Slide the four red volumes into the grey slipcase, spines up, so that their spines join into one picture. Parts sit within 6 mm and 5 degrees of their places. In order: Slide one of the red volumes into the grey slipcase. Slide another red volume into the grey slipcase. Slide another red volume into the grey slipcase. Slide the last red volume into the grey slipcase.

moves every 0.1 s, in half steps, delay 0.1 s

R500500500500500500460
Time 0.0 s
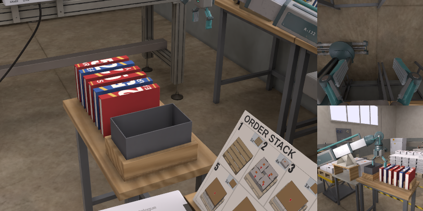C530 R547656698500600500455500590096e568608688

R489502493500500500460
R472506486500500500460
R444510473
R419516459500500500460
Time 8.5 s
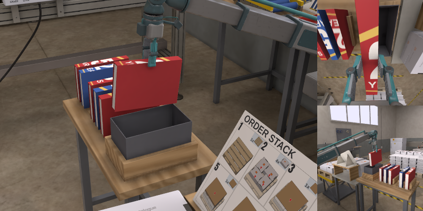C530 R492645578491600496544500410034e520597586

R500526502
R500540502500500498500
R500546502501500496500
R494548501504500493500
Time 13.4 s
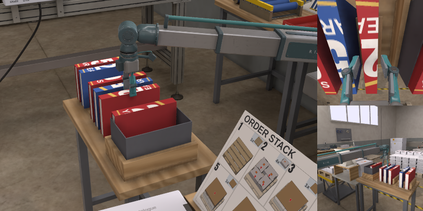C530 R473690608500600500544500410048e497635610

R500502500500500500460
R500502500500500500460
R500502500500500500460
R500500500500500500460
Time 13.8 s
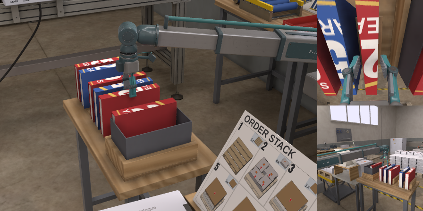C530 R473691608500600500544500410042e497636610

R500500500500500500464
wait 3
R500480500
R500458500
R500422500
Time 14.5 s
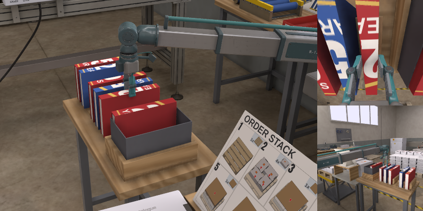C530 R473691608500600500544500410034e497636610

R502390500
R502360500
R500348500
R500342500
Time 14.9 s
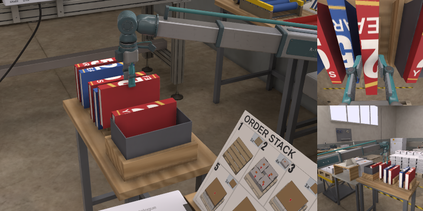C530 R473678608501600501544500410034e497625610

R502342498500498502500
R505344495500490502500
R509348488500474500500
R516372475500444498500
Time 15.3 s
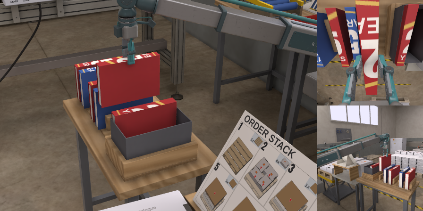C530 R472654608500600500545500411034e497604610

R523402462500414498500
R529440453502392498500
R532466450502380498500
R534482448504376499500
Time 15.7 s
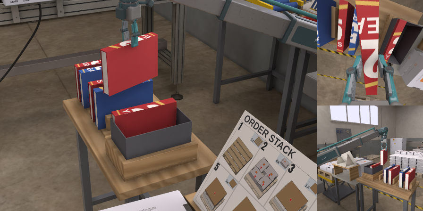C530 R475638604501600501575500434034e498589606

R534490448504376499500
R532494448504376499500
R533494446504376499500
R533494446504376501500
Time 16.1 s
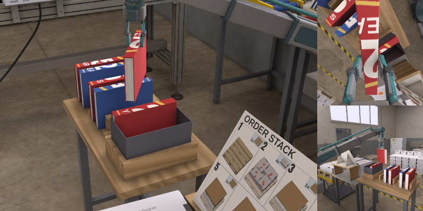C530 R481637595499600504600500503034e505588595

R533494446504376501500
R533494446504376501500
R532494448503376503500
R533494446503376503500
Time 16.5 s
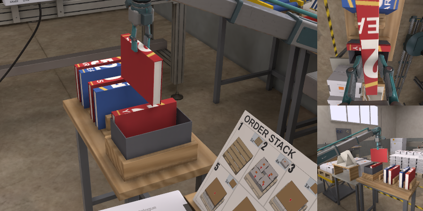C530 R485637587496600505582500558034e510589589

R533494446501374504500
R535494446501374504500
R535494446501376504500
R532498448501380504500
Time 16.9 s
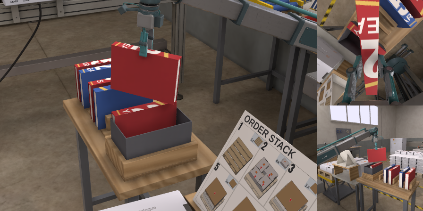C530 R490637578492600501519500598034e519589582

R529502451499390504500
R522514464499416504500
R515524477500446502500
R508520490
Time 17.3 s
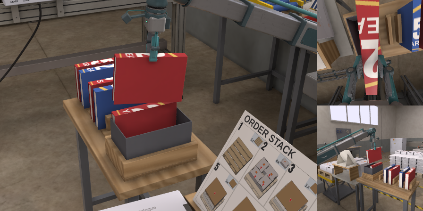C530 R494638571491599496468500595034e522591580

R505510497500488502500
hold
hold
R502494500
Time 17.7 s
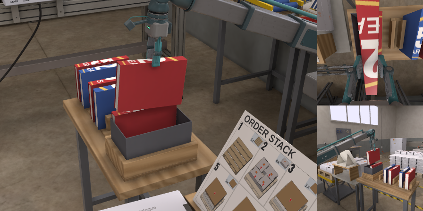C530 R495642570490599495457500590034e523594579

hold
R500496500
R500510502500498500500
R499528504
R499542506
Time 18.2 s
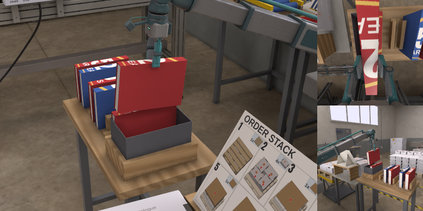C530 R495643570490599495456500590034e523594579

R498550508
R499548506500500498500
R497550503503500495500
R490554498505500489500
